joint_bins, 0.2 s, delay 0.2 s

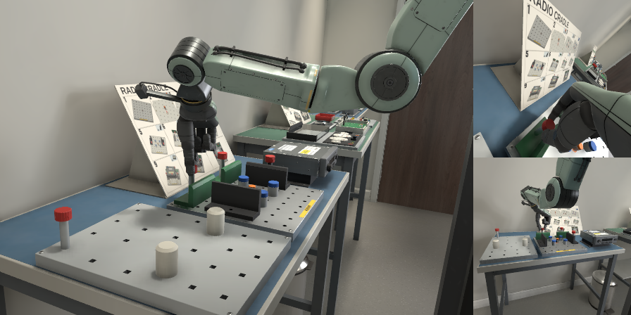R joints 37 19 80 -37 -95 79, 443 -418 920, -2 2 -100, -51 -86 0, 10, tips 20 35 149, 21 74 150, 8 54 83, -13 50 74. Torso joints 789. Base. Camera 737 384 1157, -44 -87 -24, -90 44 5

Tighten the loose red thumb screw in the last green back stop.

128 128 129 128 128 128 36 122 128 128 134 127 128 128 128 128 128 128 128 128 128 128 128
